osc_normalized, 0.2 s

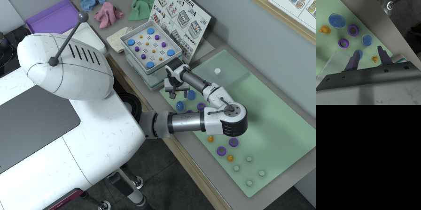R 532 125 110, 0 0 -100, -84 55 0, 53. Base. Camera 175 -487 1261, 19 47 -86, 83 -55 -12

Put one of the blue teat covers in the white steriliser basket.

[0.006, -0.023, -0.135, 0.001, 0.002, -0.007, 0.03, 0.000, 0.000, 0.000]
